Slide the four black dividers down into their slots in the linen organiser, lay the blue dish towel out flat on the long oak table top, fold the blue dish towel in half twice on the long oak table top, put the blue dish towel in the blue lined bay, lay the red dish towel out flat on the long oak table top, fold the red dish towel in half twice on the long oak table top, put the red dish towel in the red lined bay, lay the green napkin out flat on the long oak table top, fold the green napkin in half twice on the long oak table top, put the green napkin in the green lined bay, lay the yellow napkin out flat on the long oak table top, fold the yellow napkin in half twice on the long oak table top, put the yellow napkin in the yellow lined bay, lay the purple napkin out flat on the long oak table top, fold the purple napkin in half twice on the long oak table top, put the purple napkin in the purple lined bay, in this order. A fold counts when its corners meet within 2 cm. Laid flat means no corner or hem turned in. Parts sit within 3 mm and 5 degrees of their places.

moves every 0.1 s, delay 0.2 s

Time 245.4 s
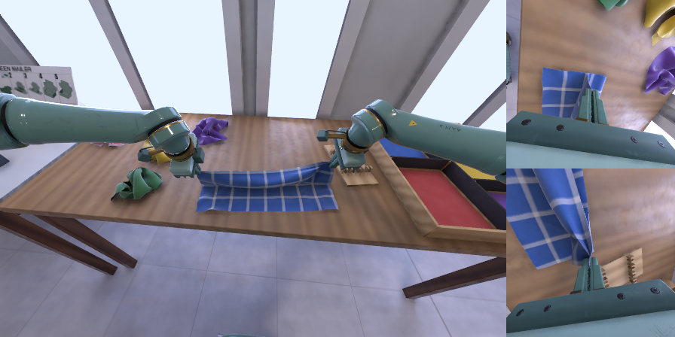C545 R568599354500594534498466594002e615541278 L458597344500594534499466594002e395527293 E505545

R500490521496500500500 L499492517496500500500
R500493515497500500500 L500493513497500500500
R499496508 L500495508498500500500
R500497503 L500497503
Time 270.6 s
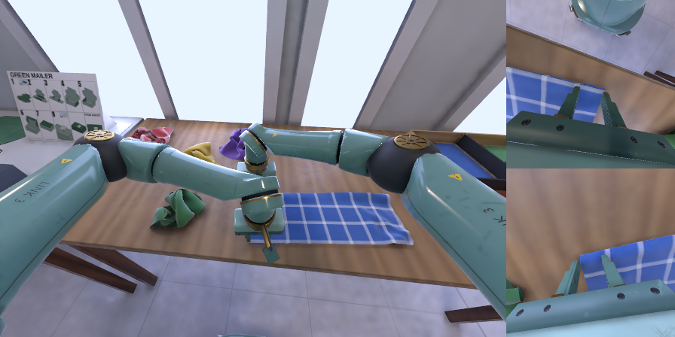C545 R504620336499600494600501502040e561547298 L506620299500600505400500498040e435551308 E505545

R501500500
R502501500 L501500499
R504502500501500500500 L502502499
R505504500 L503504499
R504504500 L502504499
R502504500 L500504499
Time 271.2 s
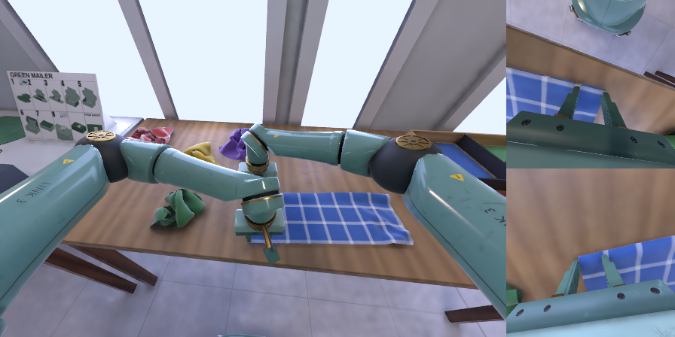C545 R506621336499600495600501502040e562547298 L506620299500600505400500498040e436551308 E505545

R501504499 L499504499
R500504499 L499504500
R500503499 L500503500
R500504499 L500504500
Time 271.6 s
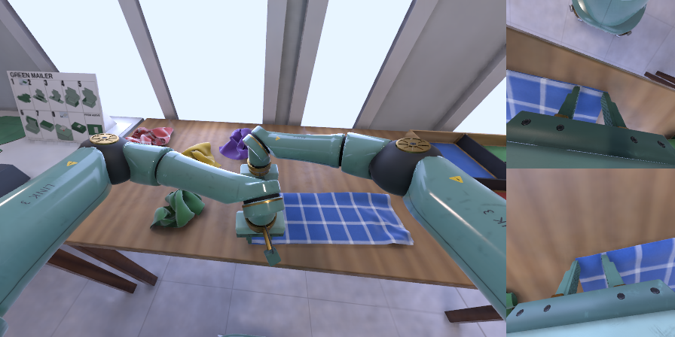C545 R506623337499600495600501502040e563548298 L506622299500600505400501498040e436553308 E505545

L500504500499500501500
hold
hold
R500504499500500499497 L499504500500500500497
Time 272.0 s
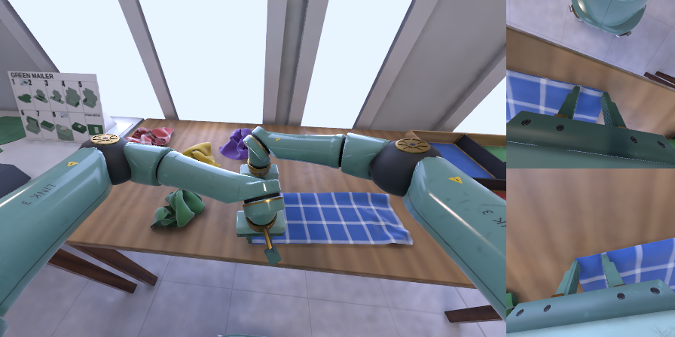C545 R506623337499600496600501502040e563549298 L507622299500600504400500498040e436553308 E505545

hold
R501504500500500500497 L499504500500500500497
hold
R501504500500500499497 L499504500500500501497
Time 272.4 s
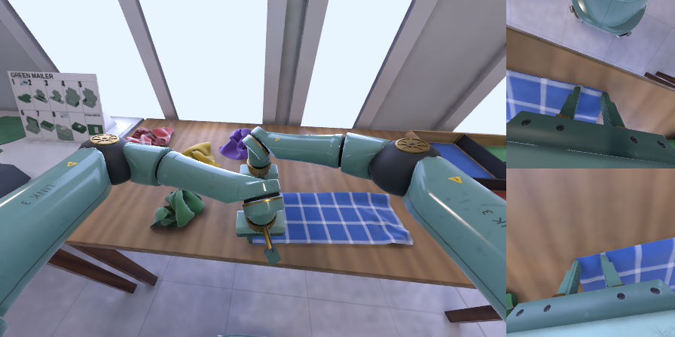C545 R506623337499600496600501502034e563548298 L507622299501600504400501498035e436553308 E505545

hold
R501504500499500499497 L499504500500500501497
hold
R501504499500500500497 L499504500500500500497
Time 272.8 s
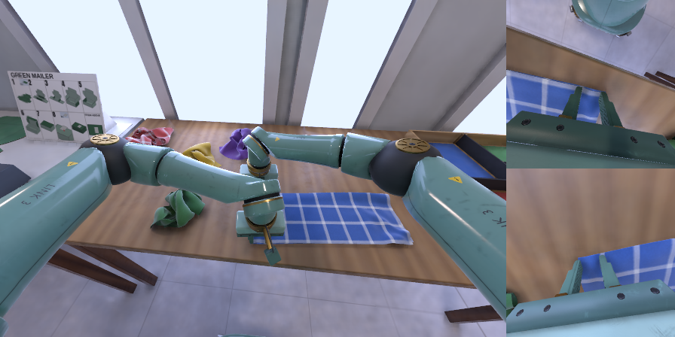C545 R506623337499600496600501502030e563548298 L507622299500600505400501498030e436553308 E505545

hold
R501504500500500499497 L499504500500500501497
hold
R501504500500500499497 L499504500500500501497
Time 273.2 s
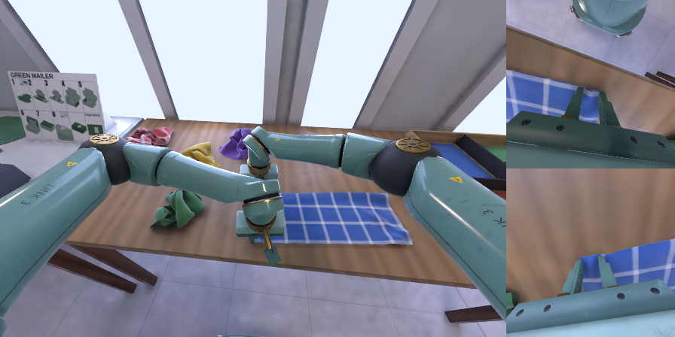C545 R506623337499600496600501502026e563549298 L507622299501600505400501498025e436553308 E505545

hold
R501504499500500500497 L498504500500500501497
hold
R501504500499500500497 L498504500499500501497
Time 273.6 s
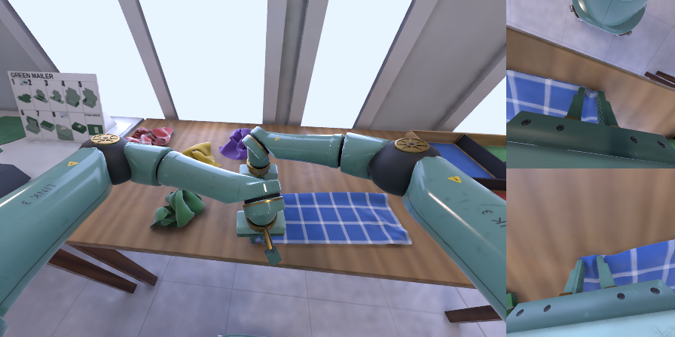C545 R506623337500600496600501502021e563548298 L507622299500600505400501498020e436553308 E505545

hold
R501504500500500499497 L499504500500499500497
hold
R500504499500500500497 L498504500500500501497
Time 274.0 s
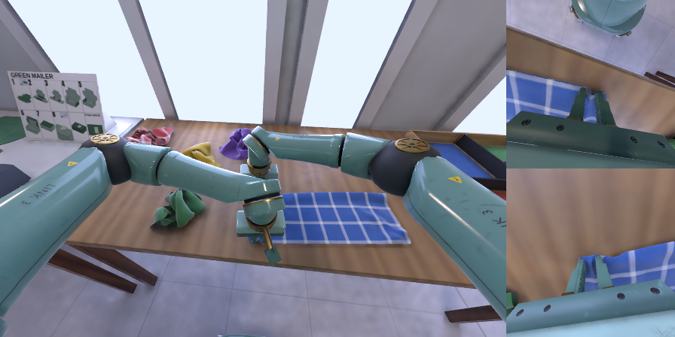C545 R506623337499600495600501502017e563548298 L507622299500600505400501498016e436553308 E505545

hold
R501504500500500500497 L499504500499500501497
hold
R500504500500500499497 L498504500500500500497
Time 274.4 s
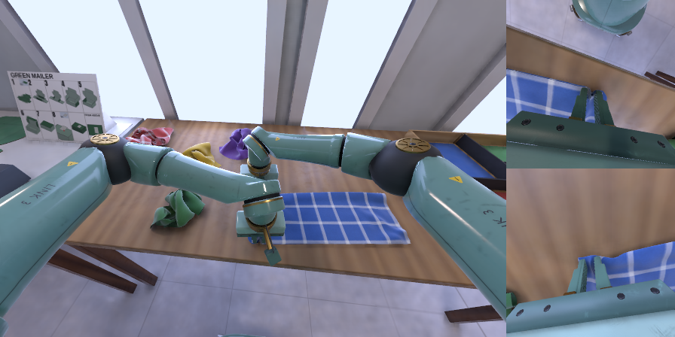C545 R506623337499600496600501502013e563548298 L507622299500600505400501498013e436553308 E505545

hold
R500504500500500500497 L498504500500500501497
hold
hold
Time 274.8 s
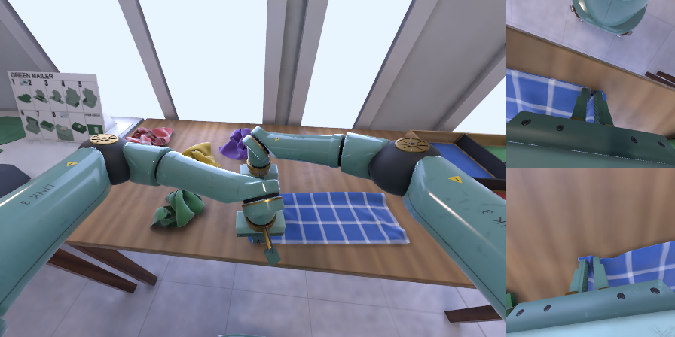C545 R506623337500600496600501503010e563548298 L507622299501600505400501498013e436553308 E505545

hold
R501504500499501499530 L499504499499499501527
hold
R501504500500500500500 L499504500500500500500
R500504499
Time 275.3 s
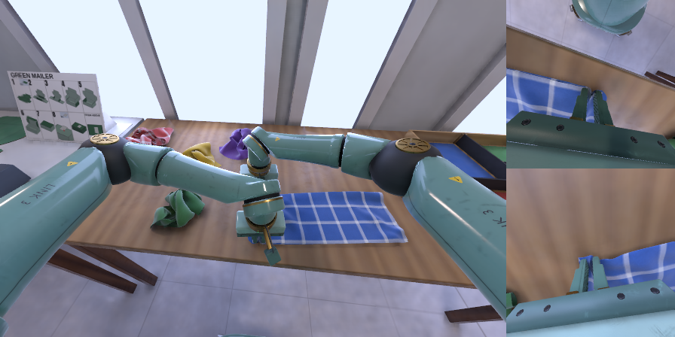C545 R506623337499600496600501502015e563548298 L506622299500600505400500498024e436553308 E505545

hold
hold
hold
hold
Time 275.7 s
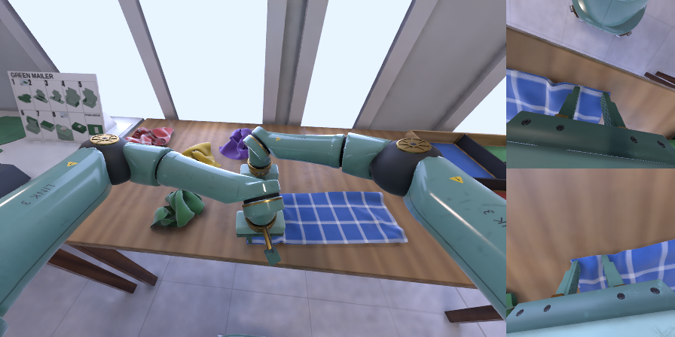C545 R507623337499600496600501502040e563548298 L506622299500600505400501498039e436553308 E505545

R500502499 L500502500
R500500499 L500500501
R500497499 L500497501
R500493499 L500493500
R499490499 L500490499
R499490498 L500490499
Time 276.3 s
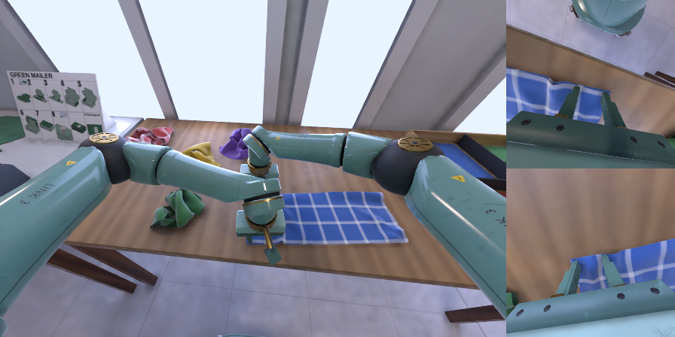C545 R507622336499600496600501502040e564548298 L506621299500600505400500498040e436552307 E505545

R499492499 L500493500
R500495500 L500495500
hold
hold
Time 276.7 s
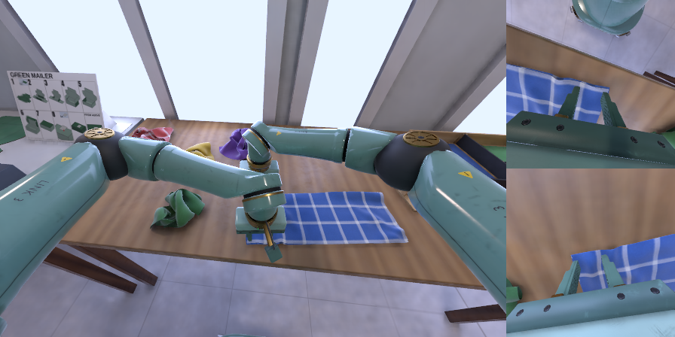C545 R506618336499600496600501502040e564545298 L506618299500600505400500498040e436550308 E505545

hold
R499501500500500499494 L499501500500500500494
R497501500 L497501501
R494502500500500499500 L493502502499500498500
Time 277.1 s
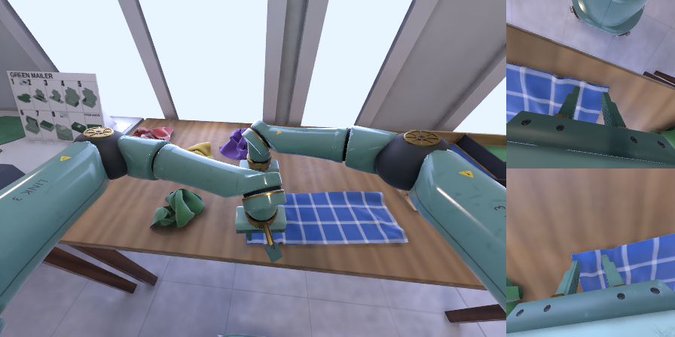C545 R506618336500600496600501502038e564545298 L506617299500600505400500498040e436550308 E505545

R492502500501500498500 L491503502
R490502500501500497500 L490503501499500498500
R491503499501500498500 L491503501499500497500
R492505499501500498500 L492504501
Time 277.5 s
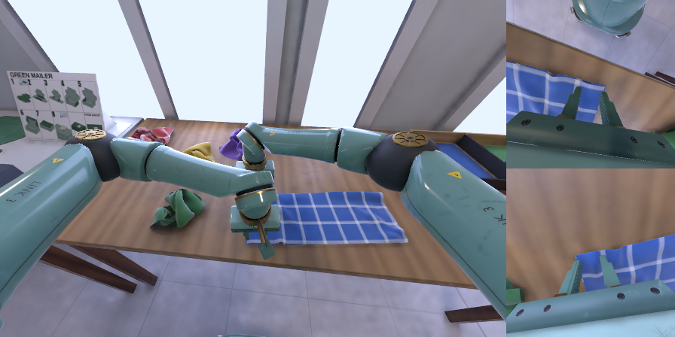C545 R503619337502600496600498502034e560546298 L503619300502600504400502498034e432551307 E505545

R494506500 L494506501500500499500
R497505500 L497505500
R500504500 L499503500
L500502499
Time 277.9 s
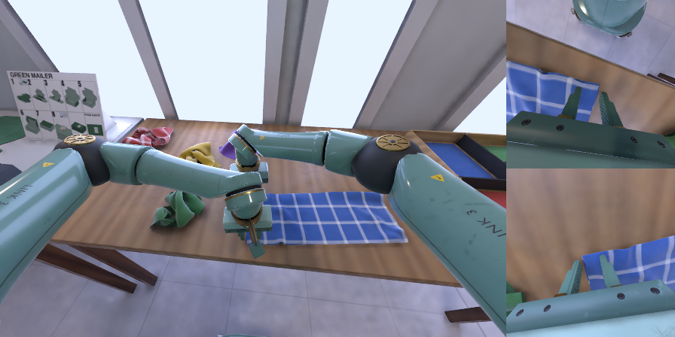C545 R500621337505600497600495502034e555547298 L500621300505600503400505498034e427552306 E505545

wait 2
L500499500
hold
L500500500
R500501500 L500502499
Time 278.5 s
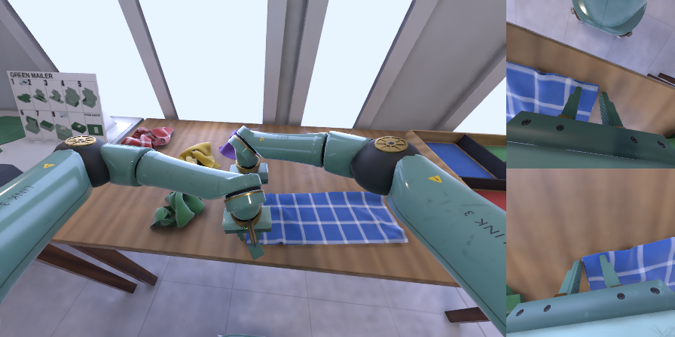C545 R500622337505600497600495502034e555547298 L500621301505600503400505498034e427553306 E505545

R500502500 L500503499
R500503499 L500502500
R500502499 L501502500
R501501499
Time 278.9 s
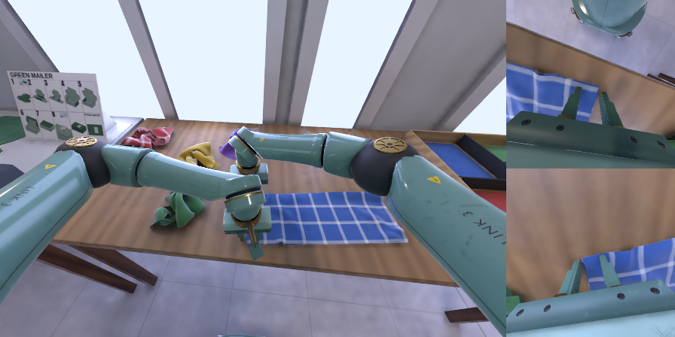C545 R501623337505600497600495502034e554548298 L500622300505600503400505498034e427553306 E505545

hold
hold
R500502500500500499497 L500502499500500500497
R500502500500500499508
R501502500500500500508 L499502500500500500497
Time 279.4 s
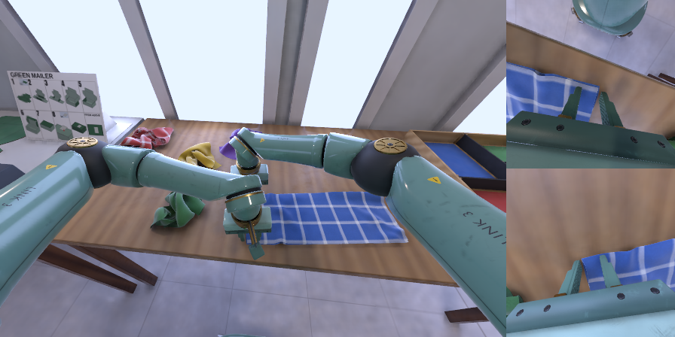C545 R501623337504600497600496502034e555548298 L500622301505600503400505498033e427554306 E505545

R501502499500500500508
L499502500500500501497
R501501499500500499508
L500502499500500500497
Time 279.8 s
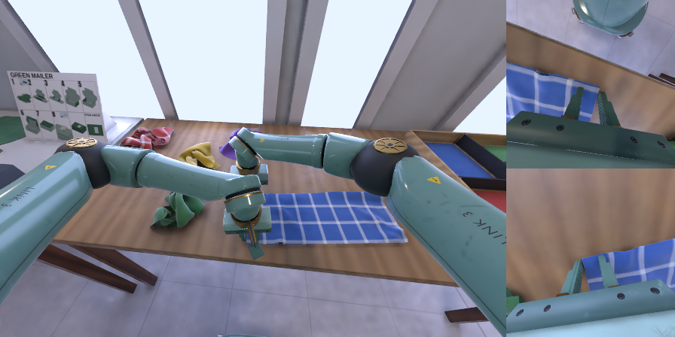C545 R500623337504600498600496502030e555548298 L500622301506600503400506498025e426554306 E505545

R501502500499500500497
L500502500500500501497
R501501500500500500497 L500502500
hold
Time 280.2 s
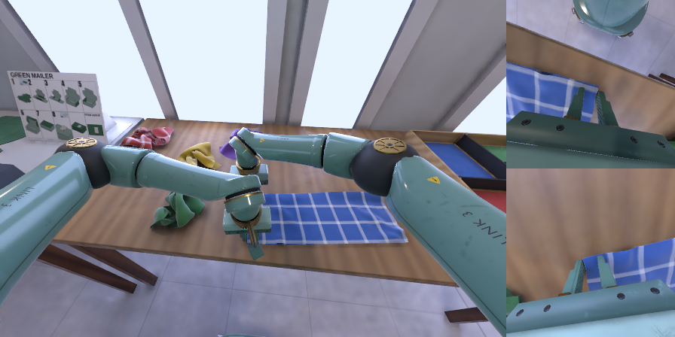C545 R501623337504600497600496502026e555548298 L501622301506600503400506498022e426554306 E505545

R500502500500500500497 L500502500500500500500
hold
R500501500500500500497
hold
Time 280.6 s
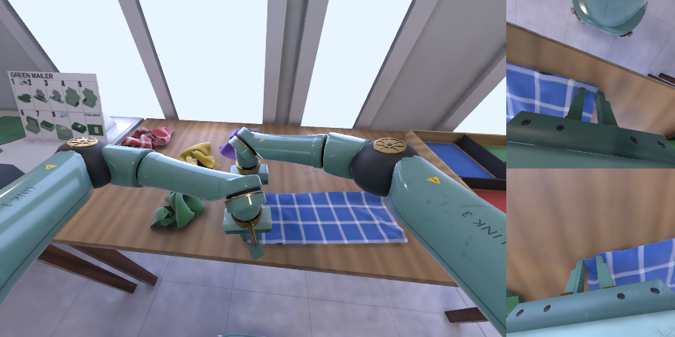C545 R501623337504600497600496502021e554548298 L500622301505600503400505498022e427554306 E505545

R501502499500500500497
hold
R500502500500500500497
hold
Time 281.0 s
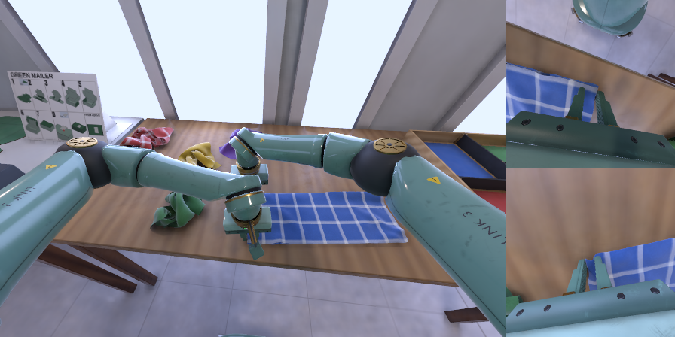C545 R501623337505600497600495502016e555548298 L500622301505600503400505498022e427554306 E505545

R500502500500500500497
hold
R500502499500500500497
hold
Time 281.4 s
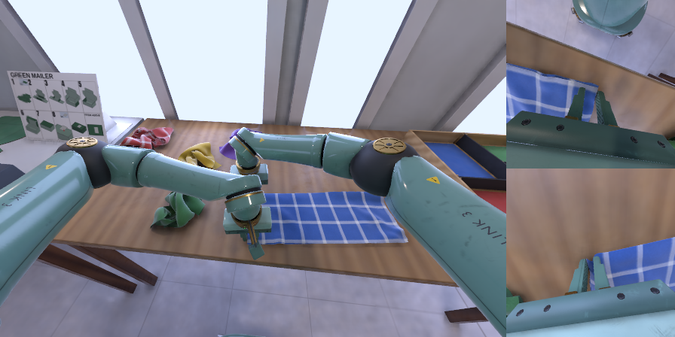C545 R501623337505600497600495502012e554548298 L501622301505600503400505498022e427554306 E505545

R501502500500499500497
hold
R500502500500500500500
hold
